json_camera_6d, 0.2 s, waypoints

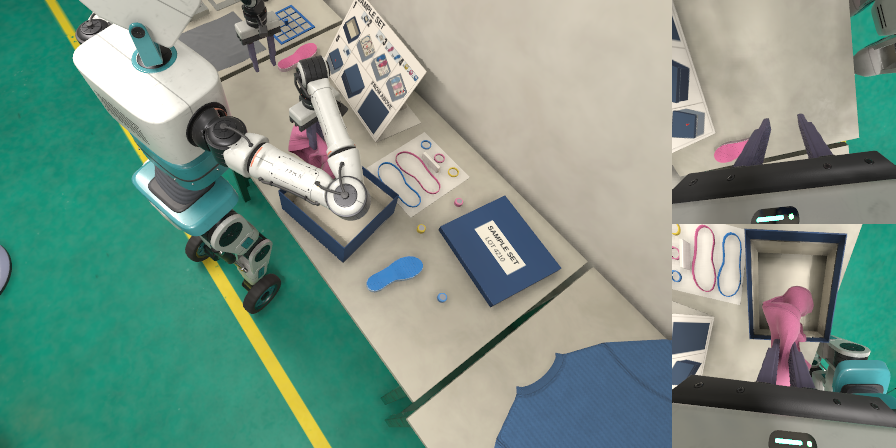R -53 -229 1175, -1 43 90, -76 58 -29, 16. L -239 -536 1413, -1 44 90, -87 44 -22, 51. Base. Camera 1214, 1 -43 -90
{"right": {"position": [-0.053, -0.229, 1.175], "rotation": [0.651, 0.688, -0.321, -0.759, 0.585, -0.286], "gripper": 0.016}, "left": {"position": [-0.239, -0.536, 1.413], "rotation": [0.489, 0.786, -0.379, -0.872, 0.435, -0.223], "gripper": 0.051}, "base": [0.000, 0.000, 0.000]}

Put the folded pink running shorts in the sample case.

{"right": {"position": [-0.041, -0.205, 1.166], "rotation": [0.671, 0.670, -0.318, -0.741, 0.601, -0.298], "gripper": 0.009}, "left": {"position": [-0.239, -0.536, 1.413], "rotation": [0.489, 0.786, -0.378, -0.872, 0.435, -0.223], "gripper": 0.051}, "base": [0.000, 0.000, 0.000]}
